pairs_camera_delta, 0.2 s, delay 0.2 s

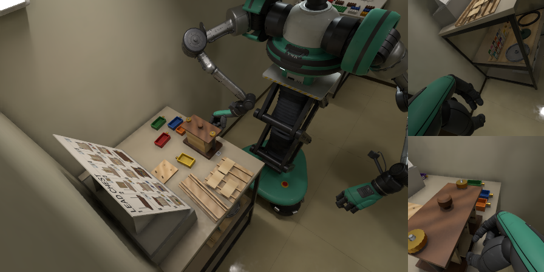R 49 -19 1063, -30 89 35, -75 -45 49, 10, tips 15 29 124, 16 64 125, 6 44 74, -10 40 66, -21 39 59. L 536 253 850, 10 63 77, 98 -20 4, 13, tips 15 -33 124, 24 -61 125, 7 -61 125, -10 -40 66, -21 -39 60. Base. Camera 1672, -9 -62 -78

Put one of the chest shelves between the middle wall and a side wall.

R: position x=-6 y=+5 z=-3 rotation rx=+0.0 ry=+0.0 rz=+0.0 grip=+1 thumb thumb_x=+0 thumb_y=-1 thumb_z=+0 index index_x=+0 index_y=+1 index_z=+0 middle middle_x=+0 middle_y=+0 middle_z=+0 ring ring_x=+0 ring_y=+0 ring_z=+0 little little_x=+0 little_y=+0 little_z=+0 | L: position x=+0 y=+0 z=+0 thumb thumb_x=+0 thumb_y=+0 thumb_z=+0 index index_x=+1 index_y=-1 index_z=+0 middle middle_x=+0 middle_y=+0 middle_z=+0 ring ring_x=+0 ring_y=+0 ring_z=+0 little little_x=+0 little_y=+0 little_z=+0 | base forward=+0 left=+0 turn_left=+0.0
